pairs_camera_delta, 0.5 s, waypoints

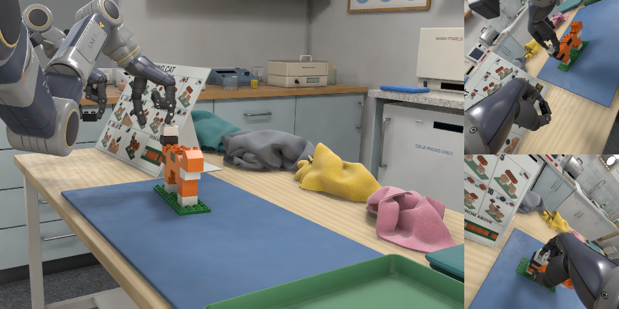R -165 -77 1126, -2 97 22, 92 -7 39, 24, tips 15 20 124, 15 74 125, 6 44 74, -10 40 66, -21 39 60. L -333 -97 1228, -1 98 21, -100 -1 -1, 16, tips 15 -25 125, 15 -67 126, 7 -45 62, -10 -43 56, -22 -42 51. Base. Camera 338, 2 -98 -22

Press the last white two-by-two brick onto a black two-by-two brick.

R: position x=+0 y=+7 z=-2 rotation rx=-0.5 ry=+0.1 rz=+0.4 grip=+1 thumb thumb_x=+0 thumb_y=+1 thumb_z=+0 index index_x=-1 index_y=+2 index_z=+0 middle middle_x=+0 middle_y=+0 middle_z=-1 ring ring_x=+0 ring_y=+0 ring_z=+0 little little_x=+0 little_y=+0 little_z=+0 | L: position x=+0 y=+0 z=+0 grip=-15 thumb thumb_x=+0 thumb_y=-10 thumb_z=-2 index index_x=+1 index_y=+10 index_z=-2 middle middle_x=+0 middle_y=+0 middle_z=+0 ring ring_x=+0 ring_y=+0 ring_z=+0 little little_x=+0 little_y=+0 little_z=+0 | base forward=+0 left=+0 turn_left=+0.0
